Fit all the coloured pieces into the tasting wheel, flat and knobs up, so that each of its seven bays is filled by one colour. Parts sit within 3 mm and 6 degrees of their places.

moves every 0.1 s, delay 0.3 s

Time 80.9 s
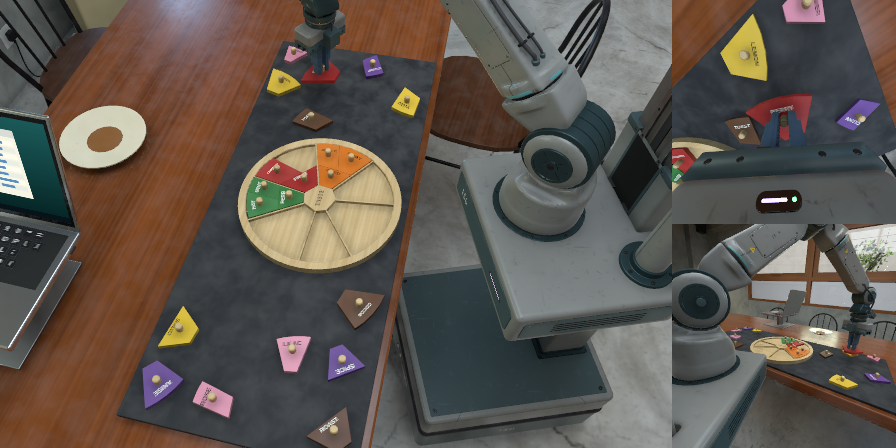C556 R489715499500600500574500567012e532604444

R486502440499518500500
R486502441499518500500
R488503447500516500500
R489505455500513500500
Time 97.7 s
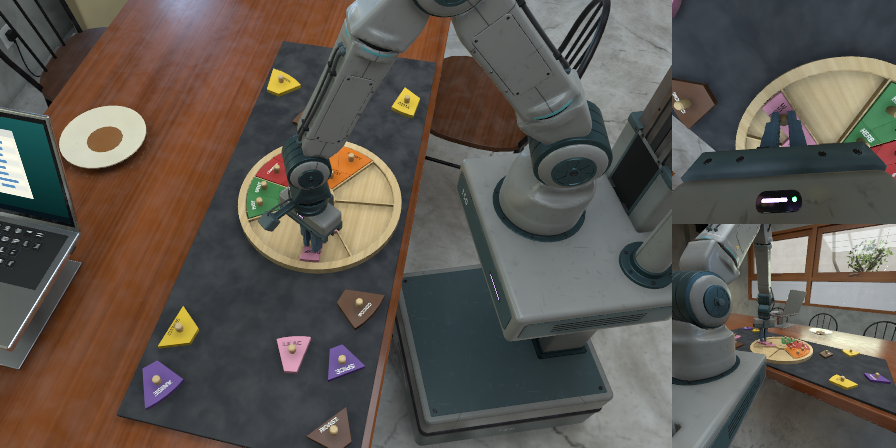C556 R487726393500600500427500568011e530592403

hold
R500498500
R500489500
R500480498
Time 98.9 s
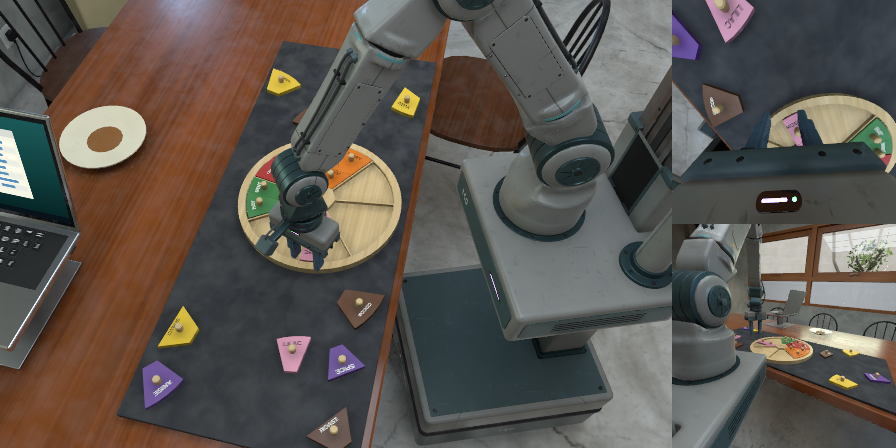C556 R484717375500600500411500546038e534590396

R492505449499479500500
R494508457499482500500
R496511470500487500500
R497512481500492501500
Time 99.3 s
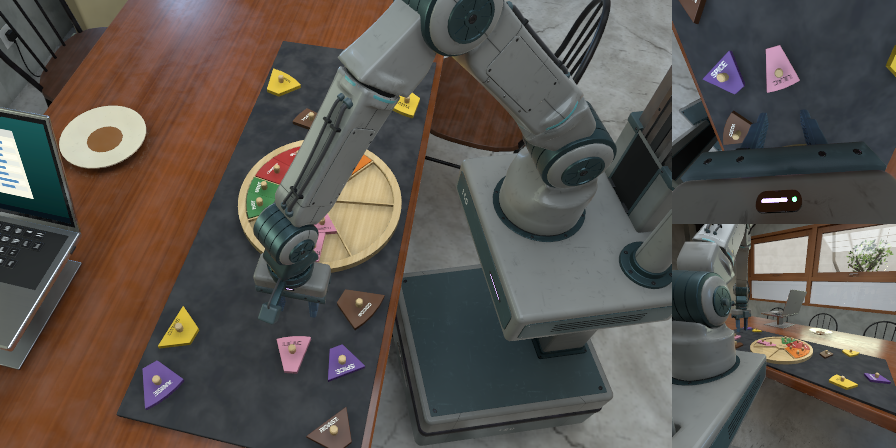C556 R480719349500600500401500511046e528596387

R498508491
hold
R500500500
hold
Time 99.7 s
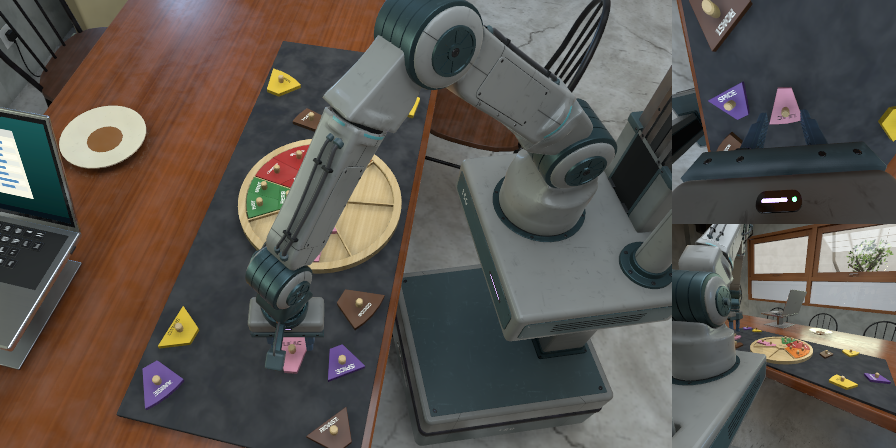C556 R479722341500600500400500500046e524601382

R500502501
R500509502
R499515503
R499513502
R500508500500500500460
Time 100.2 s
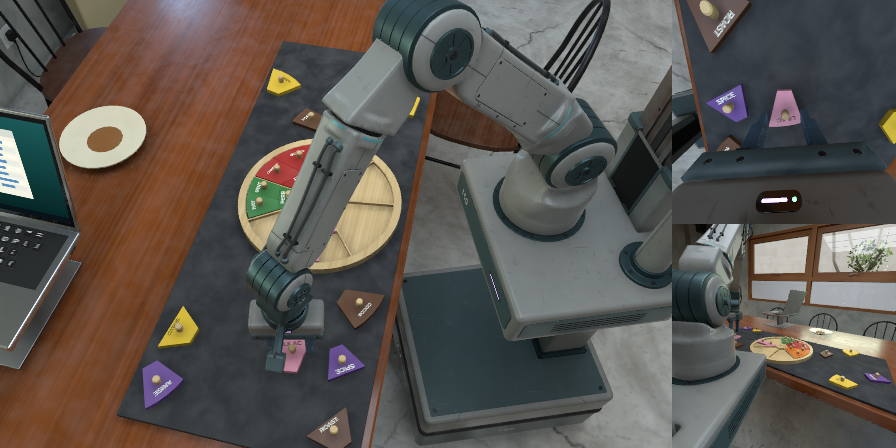C556 R479725342500600500400500501046e523602382

R501503500500500500460
R500501500500500500460
R500499500500500500484
R500498500
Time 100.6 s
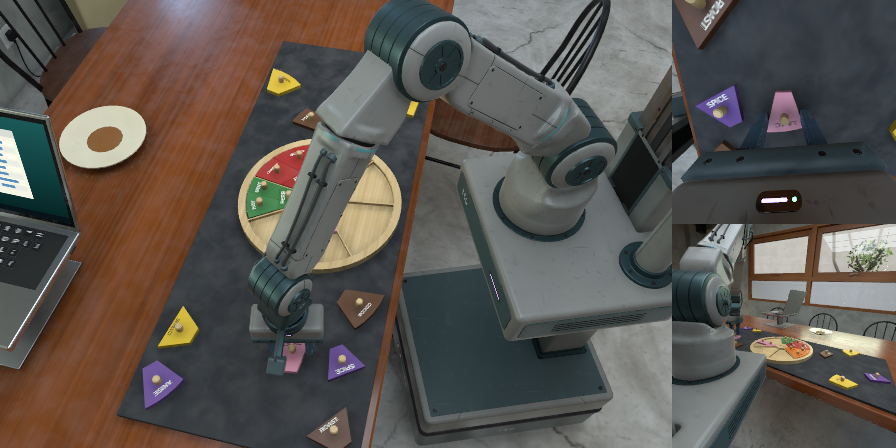C556 R479728342500600500400500500012e521604381

R500489500
R500480501500501500500
R501476504500506500500
R503479508500513500500
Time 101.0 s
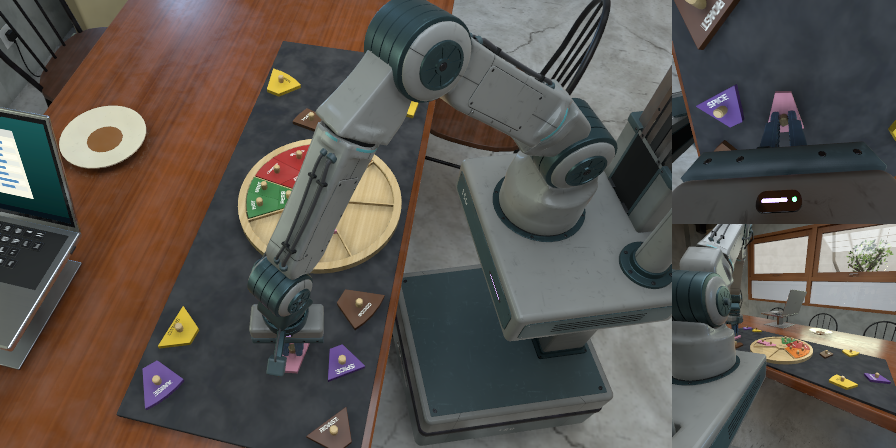C556 R479726342500600500400500500012e522603381

R505484513500523499500
R506488518500531500500
R507493522500537500500
R509497524500541500500
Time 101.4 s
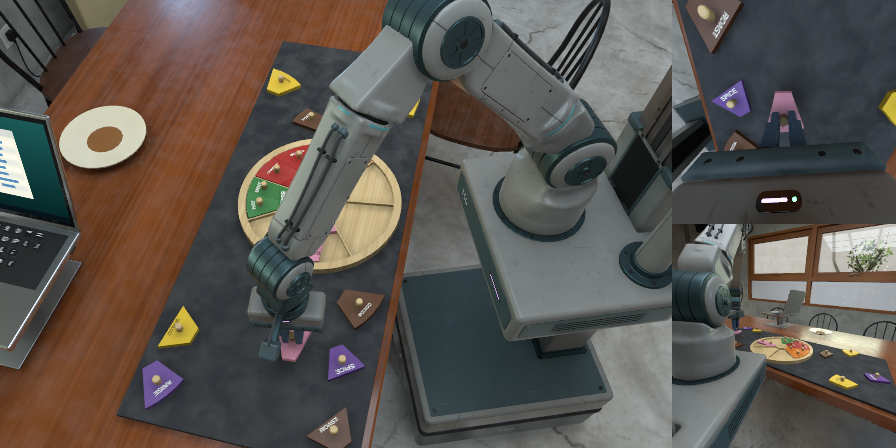C556 R480717345500600500402500521012e528597384

R509499525500542499500
R509499525500543499500
R509499525501543500500
R509499524501542500500
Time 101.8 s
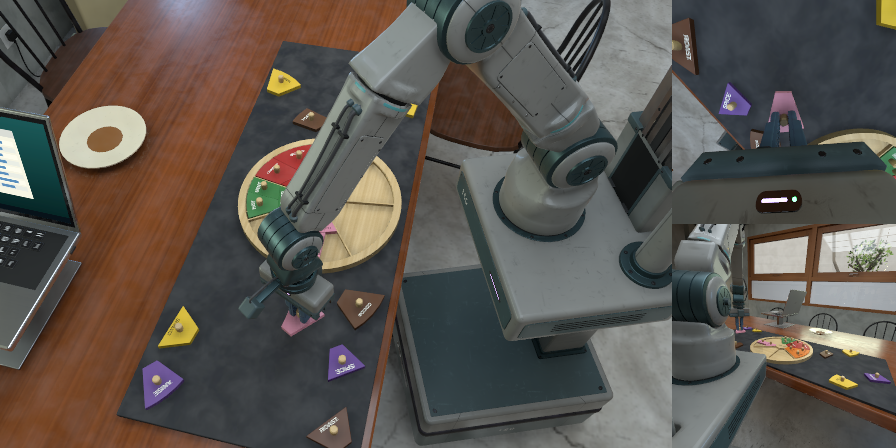C556 R484716355500600500431500572012e534592384

R509499524500542500500
R509500525500543500500
R509500525500543500500
R509500525500542500500
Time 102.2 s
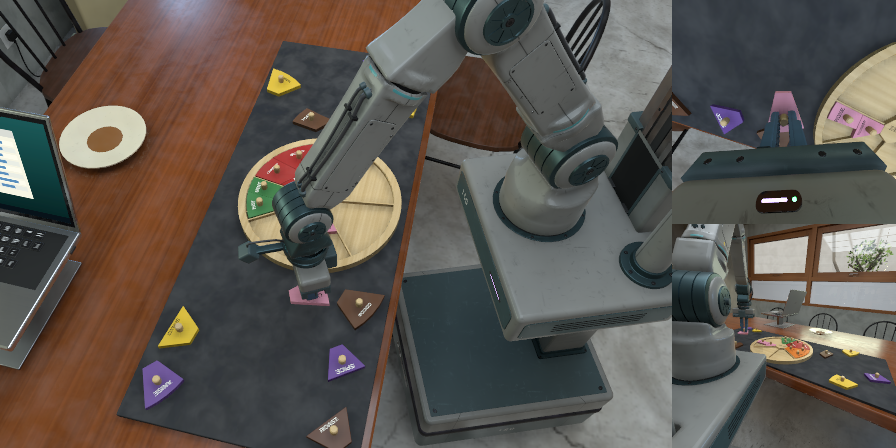C556 R488715368500600500497500600012e539588384

R509501525500542499500
R509501525500543499500
R509501525501543500500
R509501524501542500500
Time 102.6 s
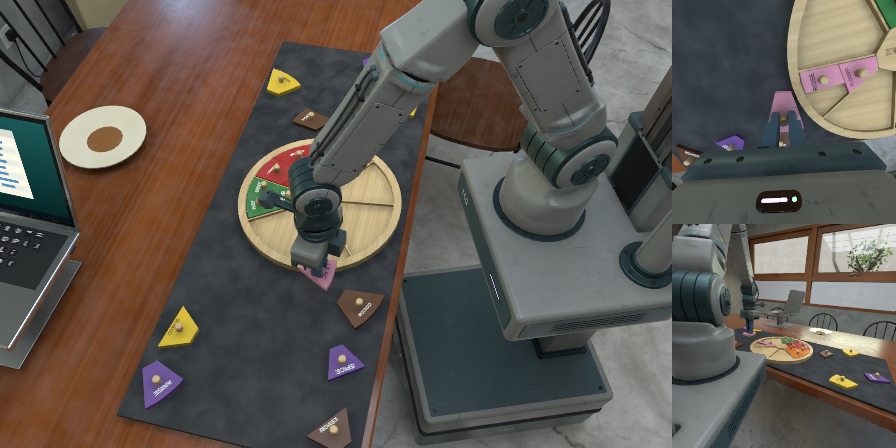C556 R491715377500600500552500586012e542586384

R508502522500537500500
R506504519500531500500
R505505514501523500500
R503506508501515500500
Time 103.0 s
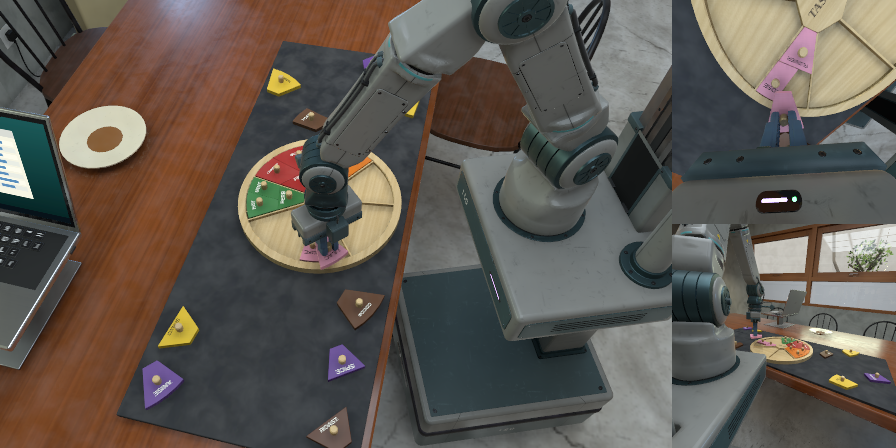C556 R495716388500600500594500534012e544585383

R501504504500507500500
hold
hold
hold
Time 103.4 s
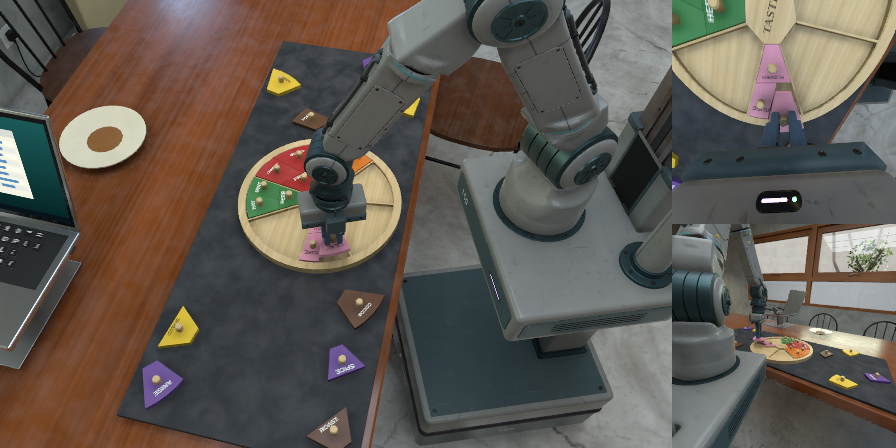C556 R496718391500600500599500515012e543586383

R501506499494500500500
R501512499489501499500
R501513501491501499500
R500511500
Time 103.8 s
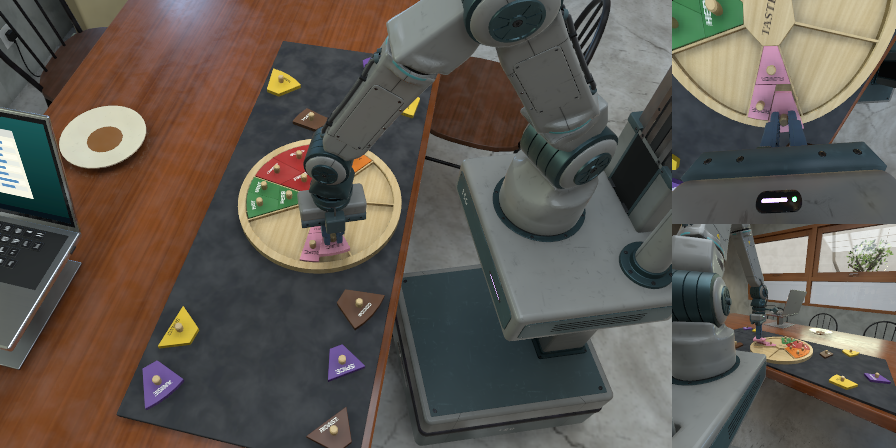C556 R497719391500600497599500515012e542586385

R500507503
R498503506501500500500
R499504504506500501500
R500507500511500501500
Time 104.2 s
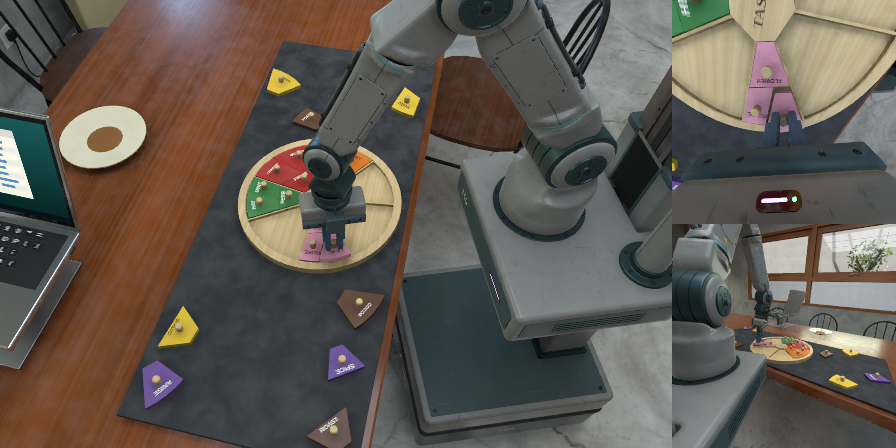C556 R497724392501599489599500515012e537589391

R500505499509500501500
hold
hold
hold
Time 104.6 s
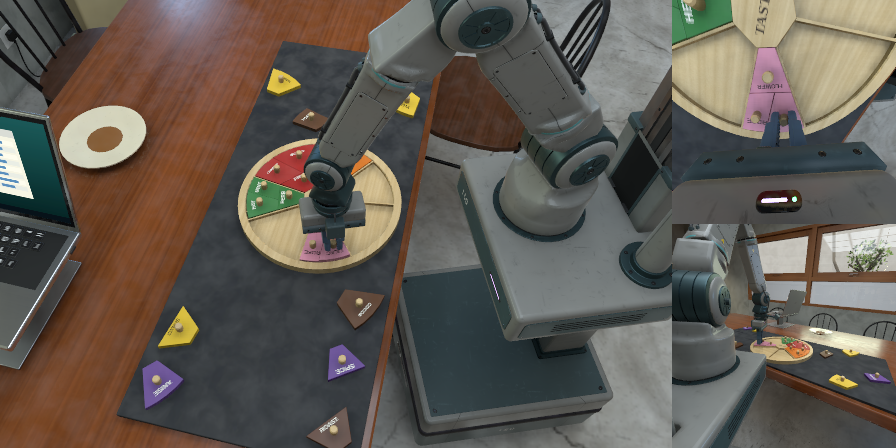C556 R496726392500600500599500514012e536590383

R500500500500500500515
R501500500500500500512
hold
hold
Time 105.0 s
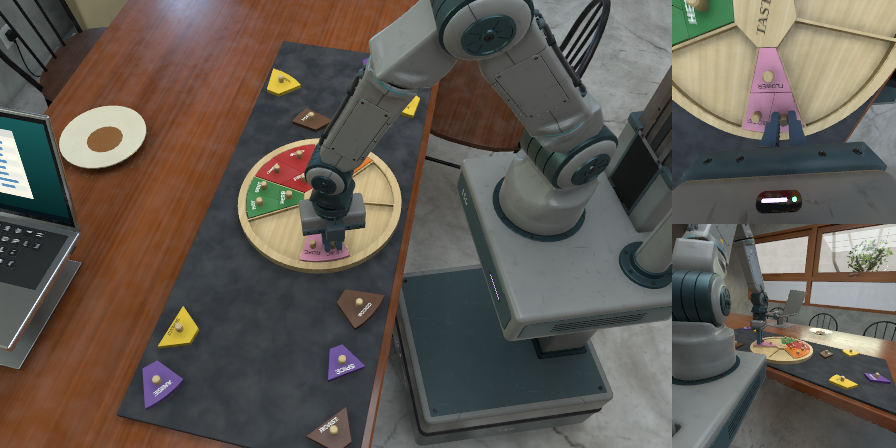C556 R496726392500600500599500514026e537590383

R500498500
R500490500
R500481498
R500481491500497500500
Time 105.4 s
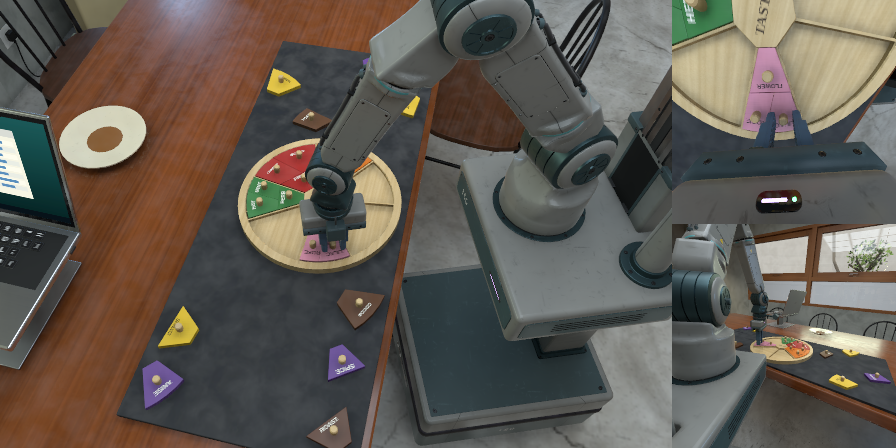C556 R496725392500600500599500514024e537590383

R501488481500493500508
R502493467500489500500
R503494455500485500508
R503496445500482500500
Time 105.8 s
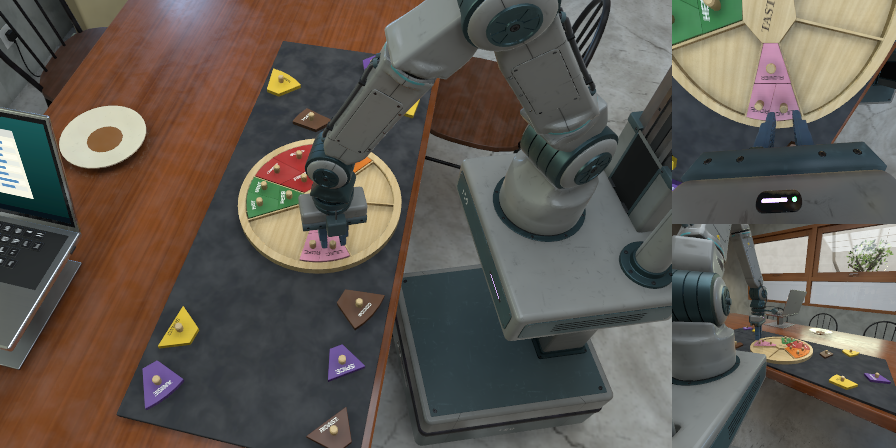C556 R497719388500600500598500519031e543586381

R503498440500480500508
R504500438500480499500
R504502439499480499500
R504505446499482500500
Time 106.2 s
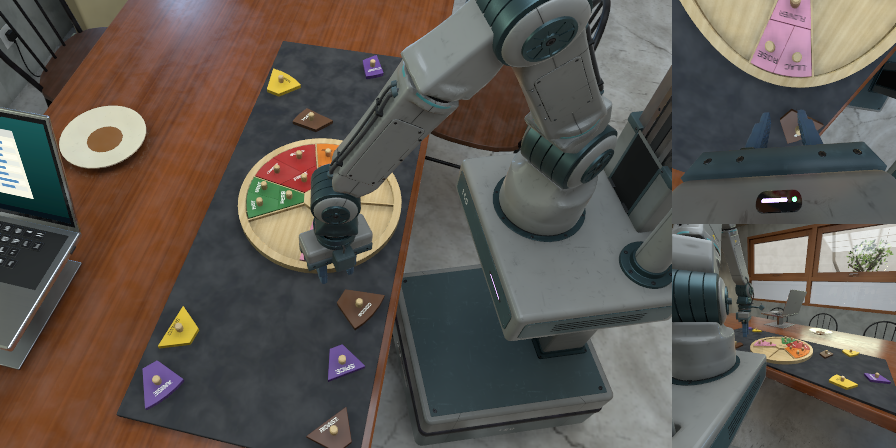C556 R498717362500600501588500548047e548587372

R504508454499485500500
R502511467500489500500
R501513480500493500500
R501508490
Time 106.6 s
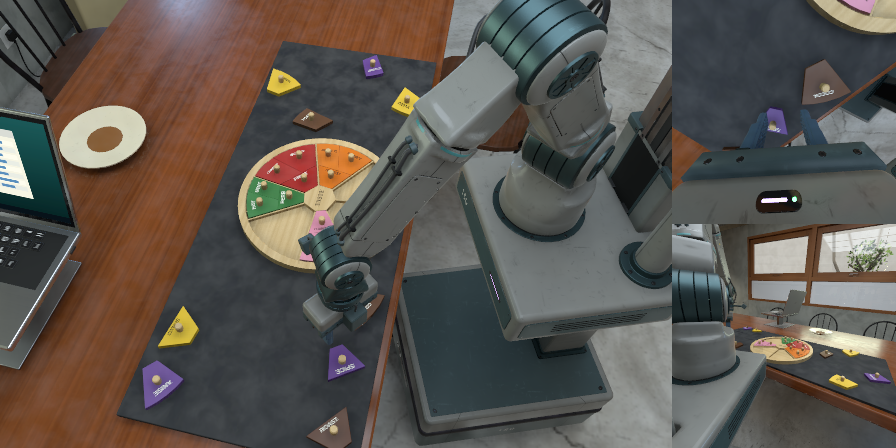C556 R500719342500600500575500567047e548591362

hold
hold
hold
hold
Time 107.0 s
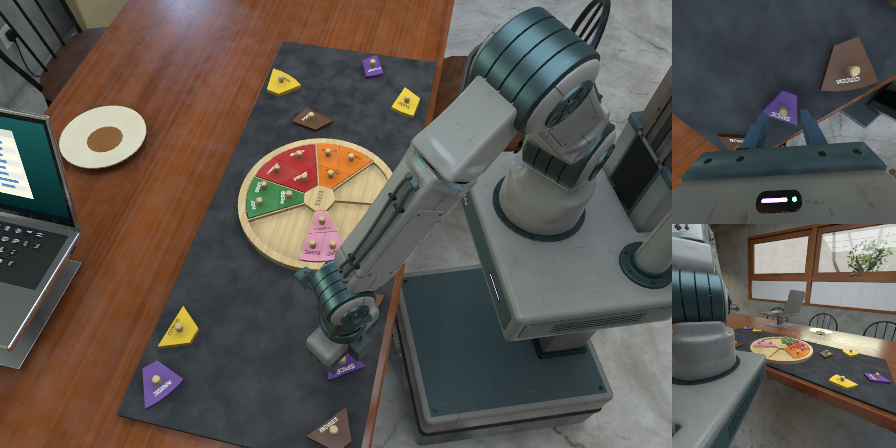C556 R500722336500600500570500571047e547594358

hold
R498509501
R497517502
R498516501
R500508501500500500460
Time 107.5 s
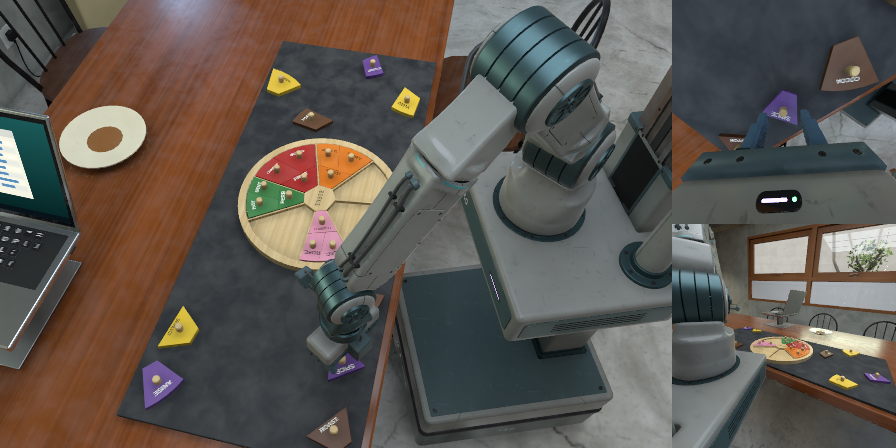C556 R500725337500600500570500571047e546594358

R501503501500500500460
R500501500500500500468
hold
R500499500
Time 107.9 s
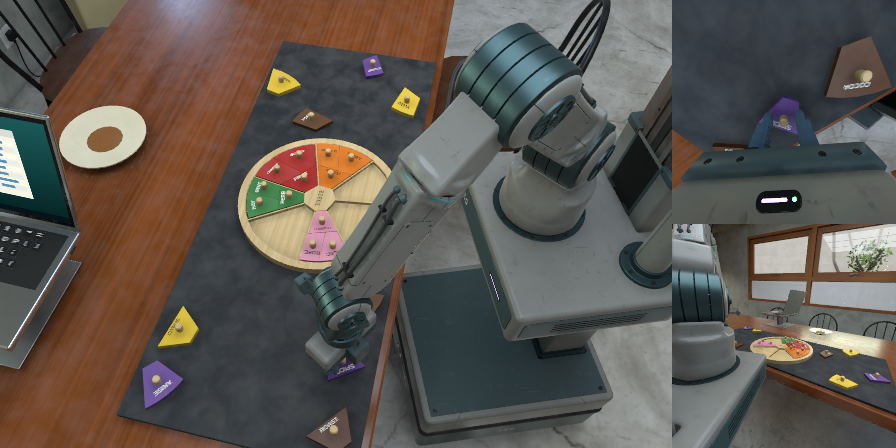C556 R500728337500600500570500571012e543597357

R500490500
R500480501500499500500
R501476509500495500500
R501477519500491500500
R502482532500486500500
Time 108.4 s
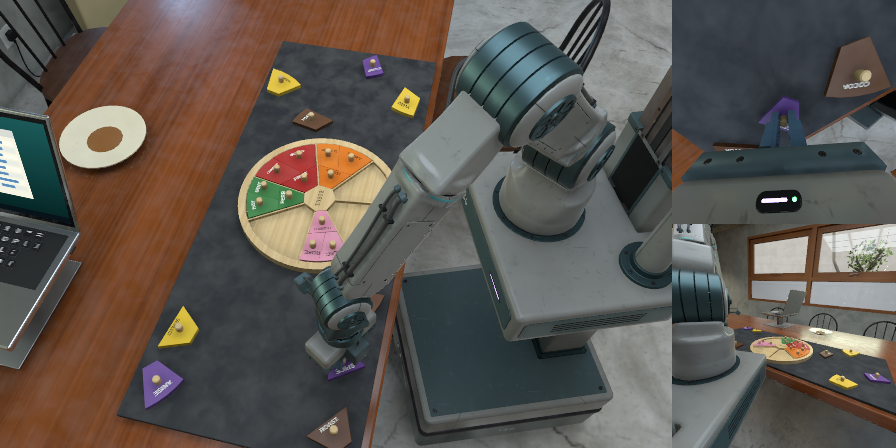C556 R500725337500600500570499571011e546594358

R502486542500480500500
R503492551500476500500
R504496556500473500500
R504497558500472500500
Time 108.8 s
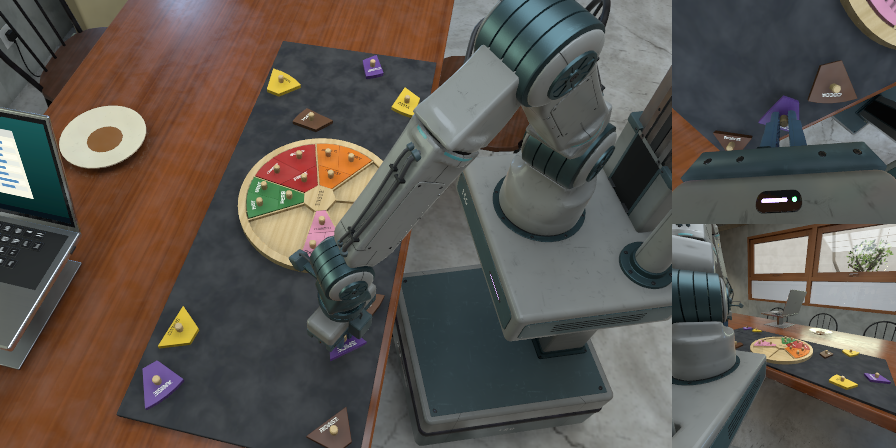C556 R500717347500600500557500582011e549587370

R504498558500472500500
R504499558500472500500
R504500558501472500500
R503500559501472500500
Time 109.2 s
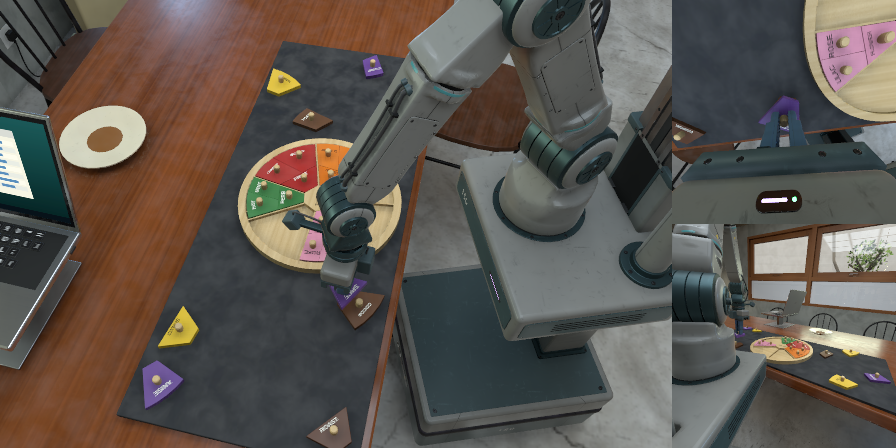C556 R502715375500600499515501599011e548583386

R504501559501472500500
R504502558500472500500
R504503557500473500500
R503504552501476500500
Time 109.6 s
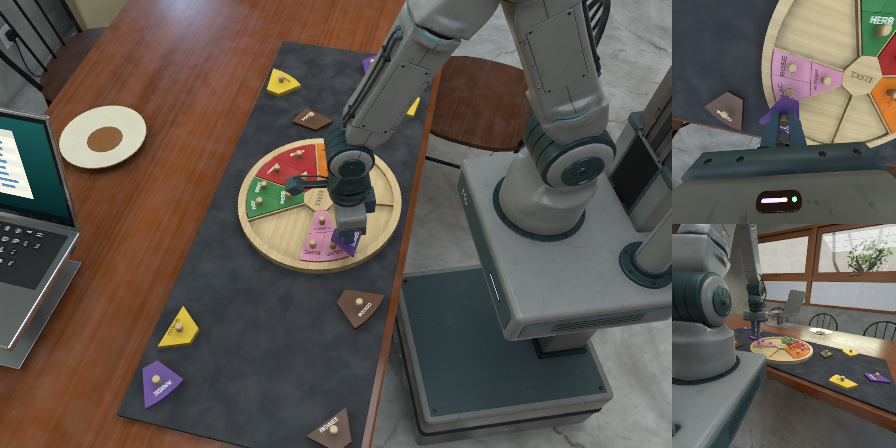C556 R503715397500600500478500597011e548581401

R503505543501479500500
R502506530500485500500
R501506520500491500500
R500504510501495500500
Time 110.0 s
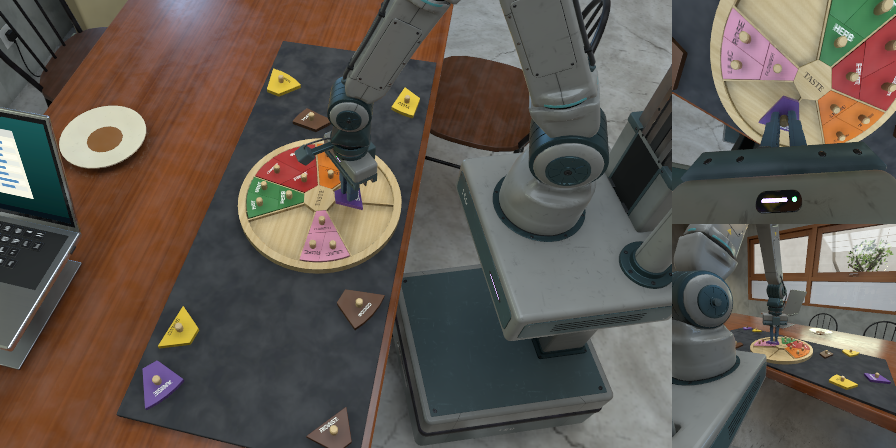C556 R505717423500600500440500580011e548582415

hold
hold
R501507498
R502515497
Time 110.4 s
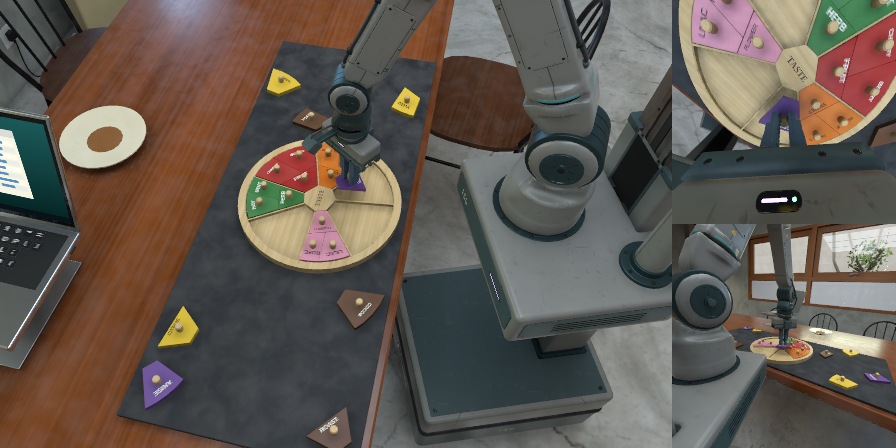C556 R505718428500600500433500574011e547583419

R500516497
R499512498
R497508499
R496505499
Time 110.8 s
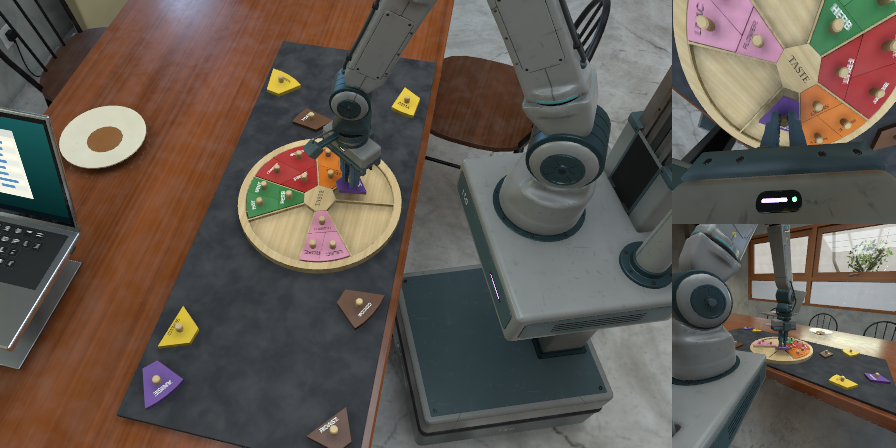C556 R505723427500600500433500574011e543586419

R497503499
R498502499
hold
R499500500499500500515
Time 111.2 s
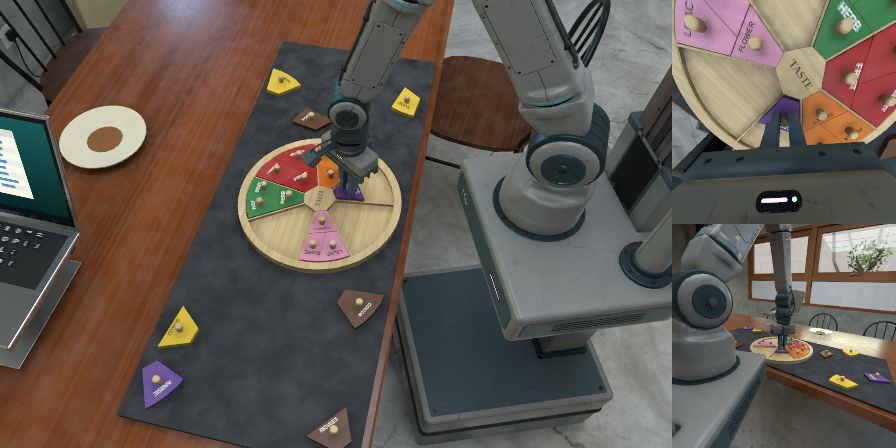C556 R504726427500600500433500574011e540588419

R500500500499500500513
hold
hold
R500498500
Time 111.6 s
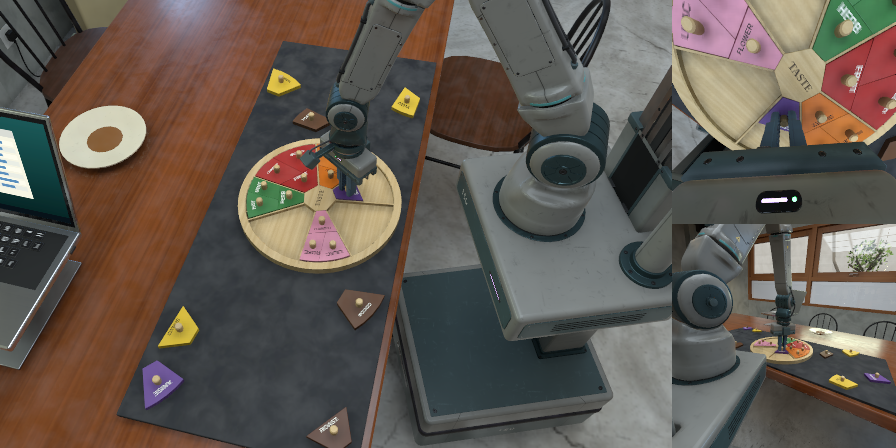C556 R504726427500600500433500574024e539588420

R500489500
R500481501500501500500
R502482509500505500500
R503488520500509500507
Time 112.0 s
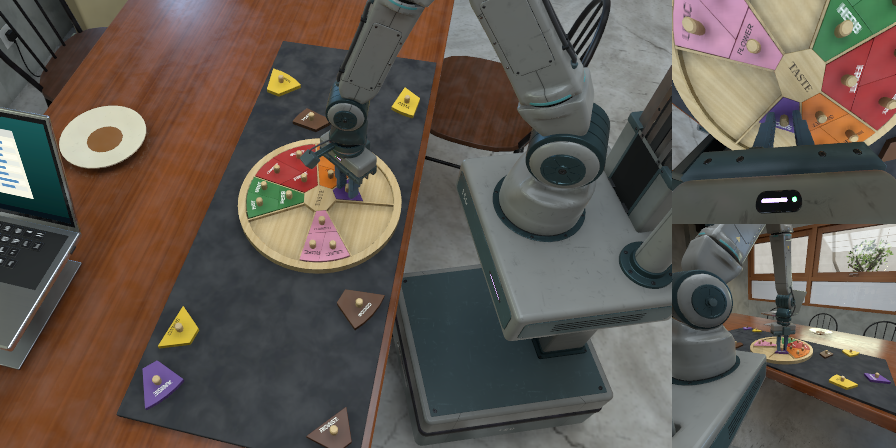C556 R504725427500600500433501574024e541587420

R505492535500515500500
R508494547500521500507
R510496556500526500500
R511498561500529500508
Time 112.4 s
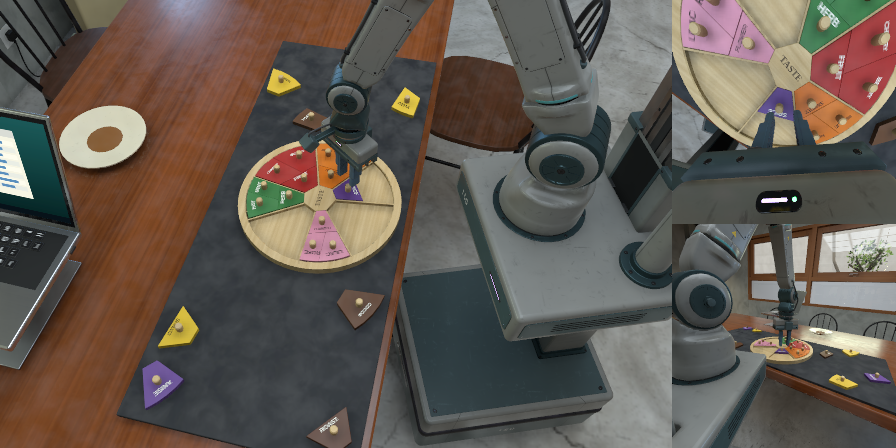C556 R505719433500600500441500580031e547584422

R512499564501530500500
R512499564501530500500
R511499563500530500500e495511522
R511500564500529500500
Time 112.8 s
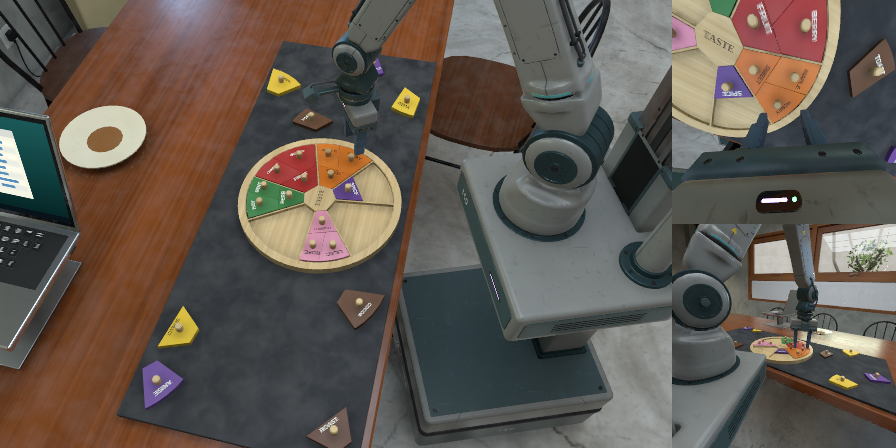C556 R510717461500600500483500599046e549586431

R511501563500529500500
R512502563500530500500
R512502563501530500500
R511503562501529499500
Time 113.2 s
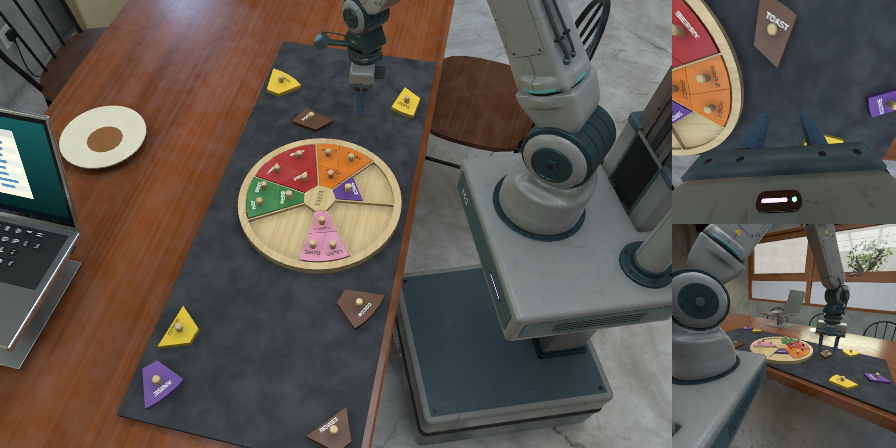C556 R514717485500600499522501598046e547592442

R510506556500525500500
R508509547500521500500
R506511534501516500500
R503512521501510500500
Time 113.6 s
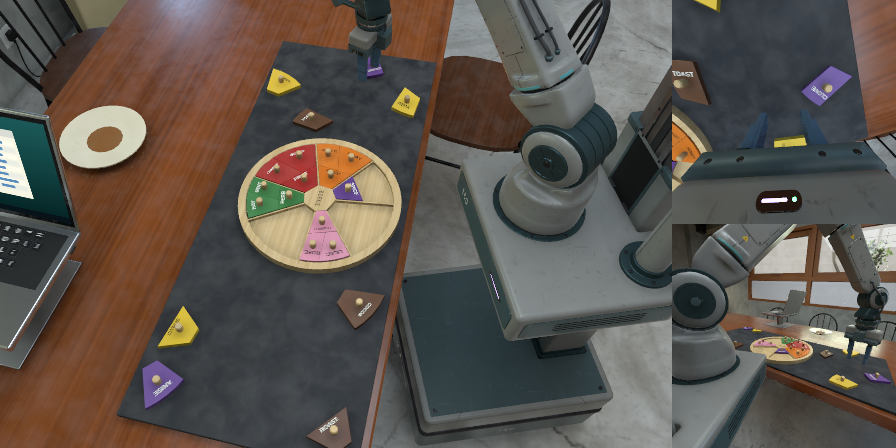C556 R518718512500600500562500579046e544602455

R502508510501505500500
hold
R500500499
hold
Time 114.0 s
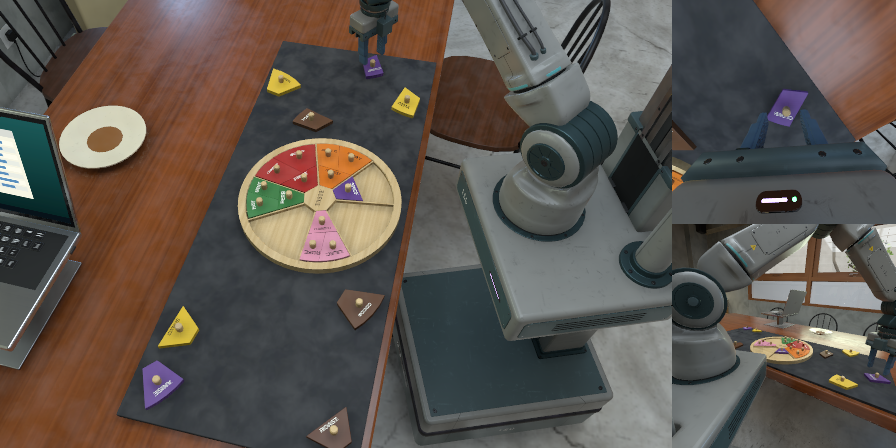C556 R521722526500600500577500564046e542609461

R500502499
R500508498
R500514497
R501513498
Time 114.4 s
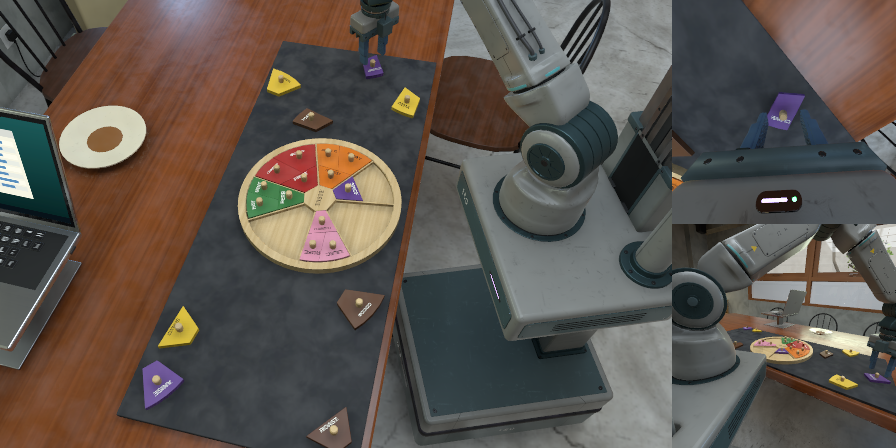C556 R521723526500600500577500563046e542609461

R500507499500500500460
R500502500500500500460
R500500500500500500460
hold
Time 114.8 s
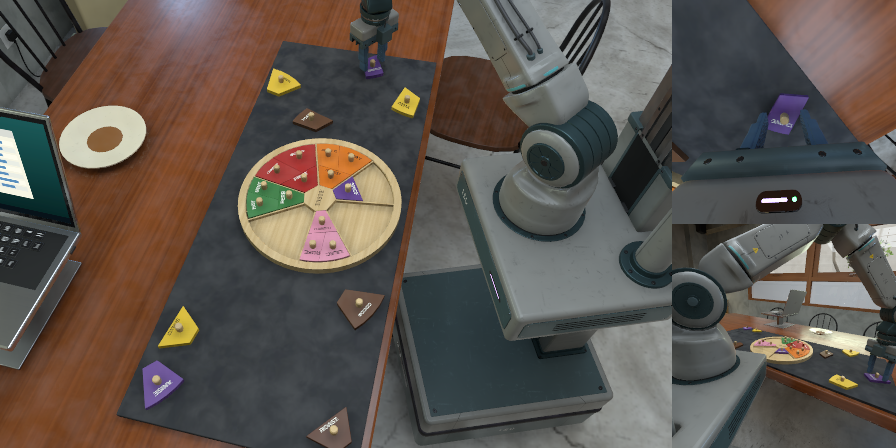C556 R521728525500600500577500563046e541611462

R500498500
R500489500
R500480499500499500500
R500477490500496500500
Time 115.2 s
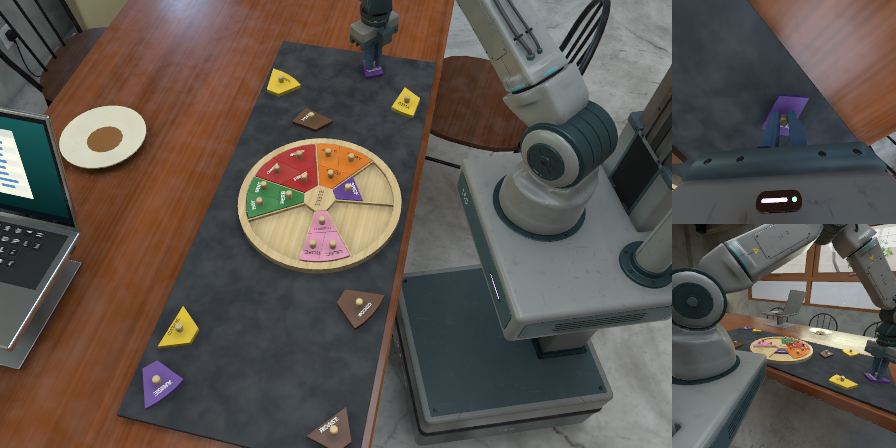C556 R521728525500600500577500563012e541611462

R499479480500492500500
R499483466500487500500
R499487454500482500500
R499492444500478500500
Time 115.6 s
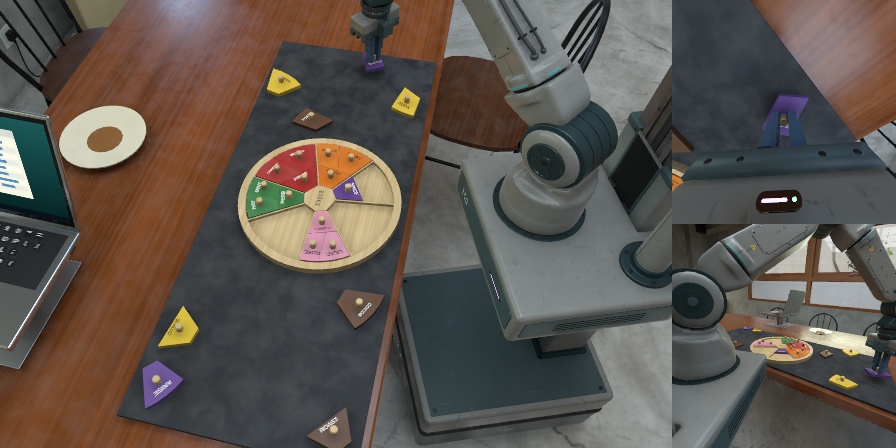C556 R521720522500600500575500567012e543604457

R498495439499476500500
R498497437499475499500
R499498437500475499500
R498499436500475500500
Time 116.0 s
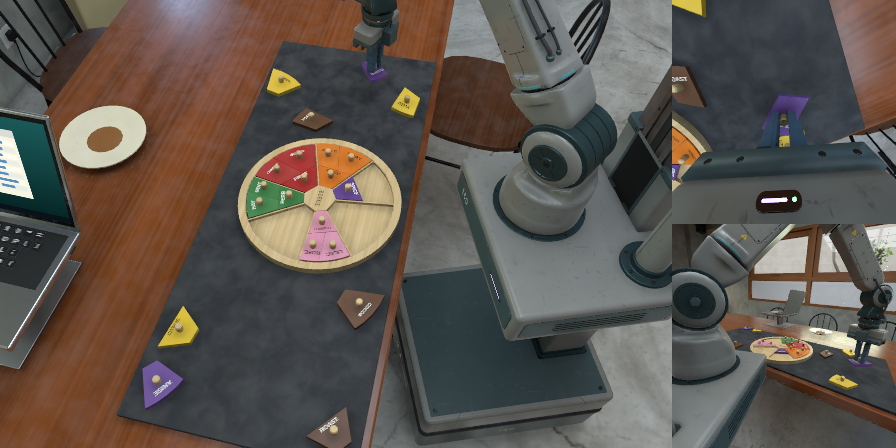C556 R520715501500600501552500585012e548592445

R498500436499475500500
R499500437499475500500
R499501437499476500500
R499502436500476500500
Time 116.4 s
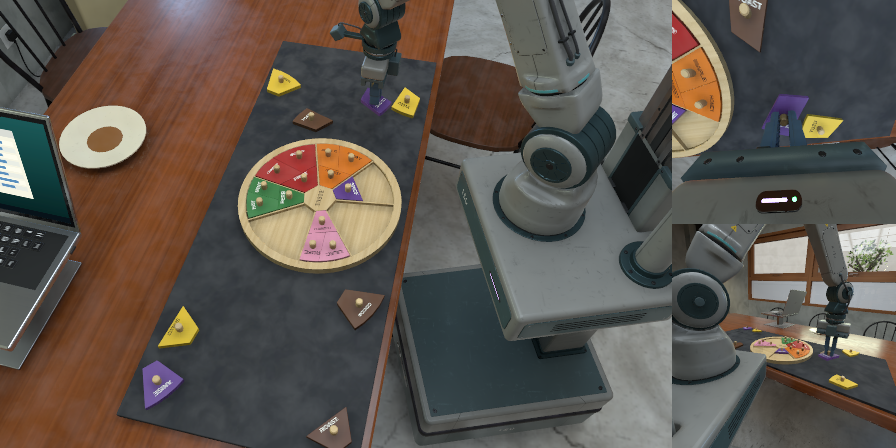C556 R520715473500600501517499599012e552584432

R498502438500476500500
R498503444499478500500
R499505453499481500500
R499506466499487500500
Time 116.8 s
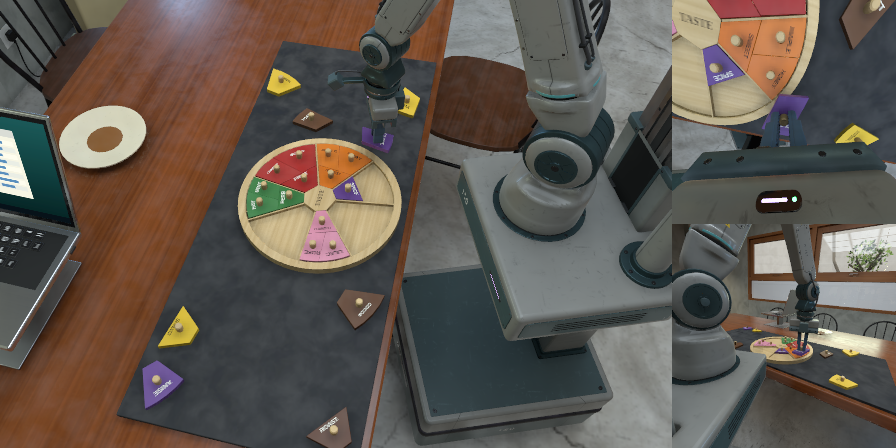C556 R519716442500600501475499597012e555580421

R499506479500492500500
R500504490500496500500
hold
hold
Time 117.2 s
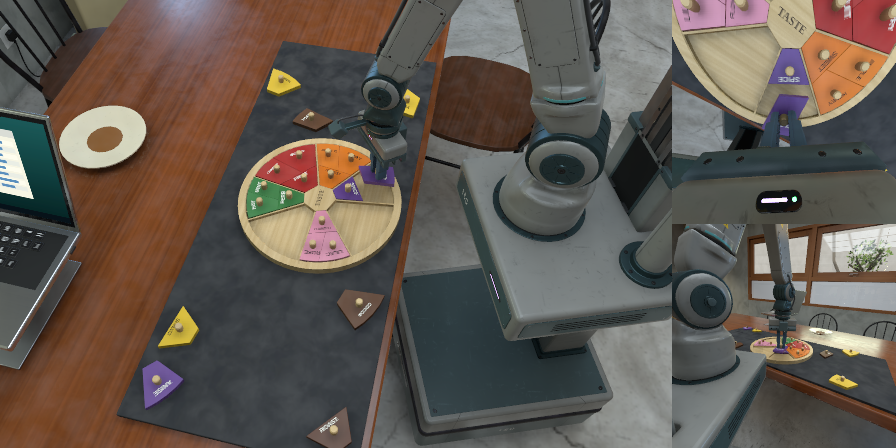C556 R519718427500600500455500589012e553580415

hold
R500507500501500494500
R500513499503500489500
R499514499503500492500
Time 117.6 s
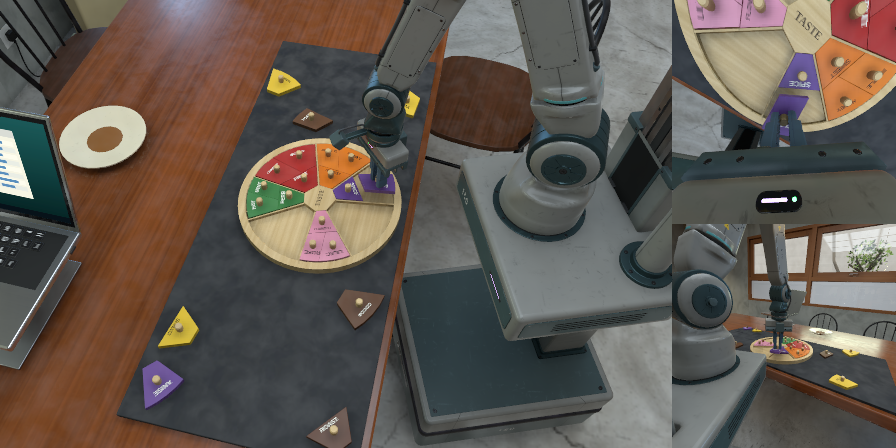C556 R519718426500600500454500589012e553580415

R499511500502500497500
R498506500
R496504498500500501500
R498504497498500506500
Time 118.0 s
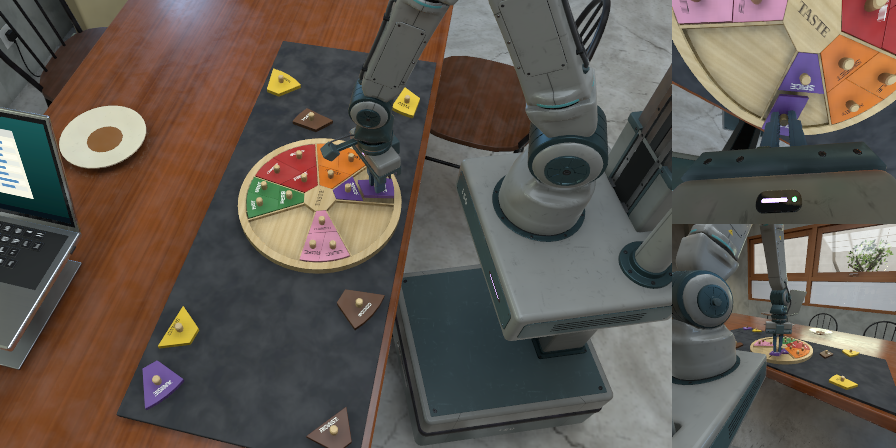C556 R519723426510599503454502589012e543584413

R501506498496500511500
R501504499497500508500
R501501500499500503514
R500500500500500500512
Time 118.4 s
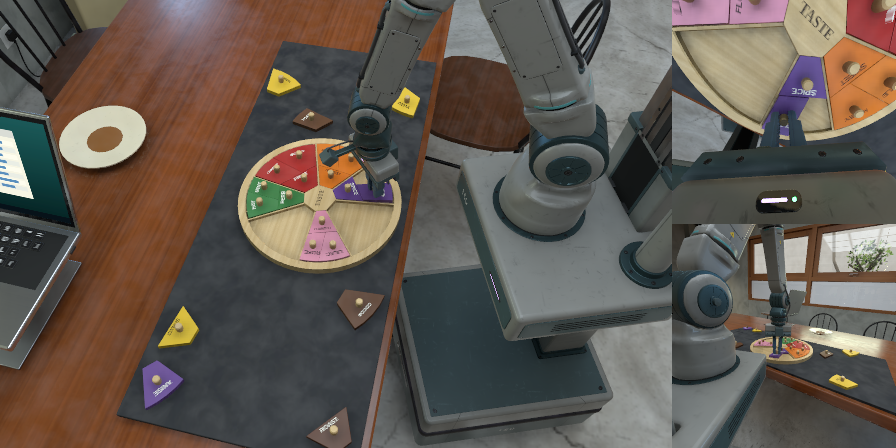C556 R518726425505600502454501589012e544584416

hold
R500500500
R500498500
R500489500
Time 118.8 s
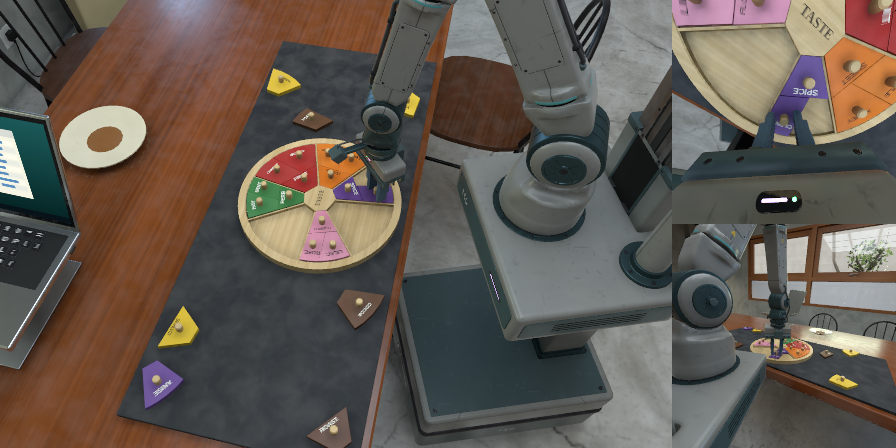C556 R519726425500600500454500589024e544584418

R499481499
R494482493500502501500
R486488486500504501508
R477493476499506500500
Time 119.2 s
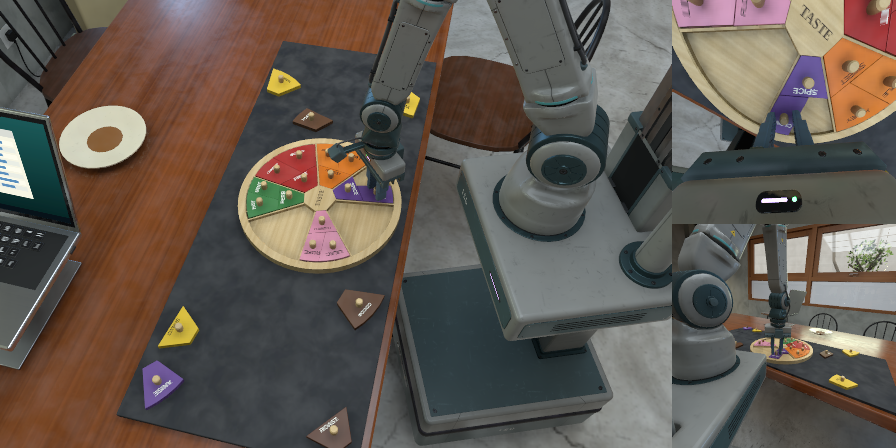C556 R518723425500600500454500589024e549582416

R469495468499508501507
R462496462500509501500
R458497458499511501507
R457498456499512502500
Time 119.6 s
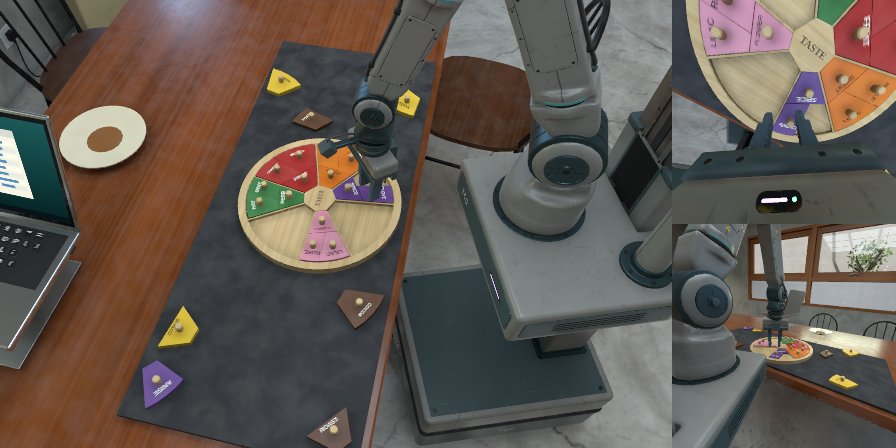C556 R511718417499600499461500592039e549581410

R457499457499511502500
R457499457499511502500
R456499457500511502500
R457500456500511503500
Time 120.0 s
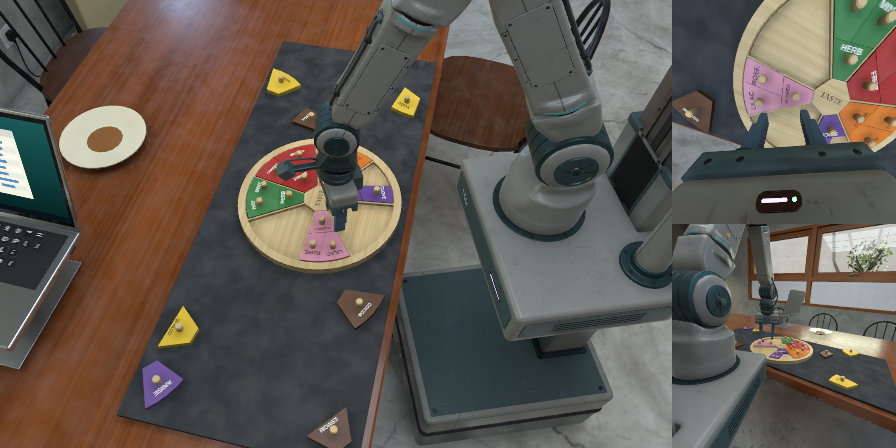C556 R491717396497600499478500598046e541585398

R457500456500511503500
R457500458499511502500
R457501457499511502500
R457501457500511502500
